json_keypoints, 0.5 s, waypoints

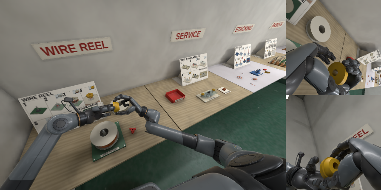R 494 14 269, -1 100 1, 71 0 70, 50, tips 16 11 124, 26 78 124, 6 78 124, -13 42 57. L 493 34 266, 0 -100 0, -71 0 70, 74, tips 16 -1 124, 28 -92 125, 6 -92 124, -13 -40 66. Base. Camera 131 -24 656, 71 -21 -67, -28 -96 0
{"right": {"points": [495.6, -106.1, 267.9, 469.4, 13.9, 244.6, 519.4, 13.9, 293.9], "thumb": [16.3, 11.3, 123.5], "index": [26.4, 78.1, 124.4], "middle": [5.6, 77.9, 124.4], "ring": [-13.5, 42.3, 56.8]}, "left": {"points": [494.0, 153.7, 267.0, 459.9, 33.7, 299.6, 526.9, 33.7, 233.3], "thumb": [16.5, -0.9, 123.9], "index": [27.7, -91.6, 124.8], "middle": [5.6, -91.7, 124.4], "ring": [-13.1, -40.1, 66.5]}, "base": [0.0, 0.0, 0.000]}

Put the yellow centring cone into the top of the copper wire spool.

{"right": {"points": [495.5, -105.9, 268.2, 474.3, 14.1, 249.8, 514.0, 14.1, 289.0], "thumb": [19.2, 28.3, 121.5], "index": [25.5, 68.9, 123.3], "middle": [5.6, 70.1, 123.0], "ring": [-13.3, 41.5, 57.3]}, "left": {"points": [493.8, 153.9, 267.0, 472.7, 33.9, 286.8, 513.8, 33.9, 246.2], "thumb": [16.4, -6.5, 123.9], "index": [26.6, -75.5, 124.8], "middle": [5.6, -74.9, 124.5], "ring": [-13.1, -40.1, 65.8]}}
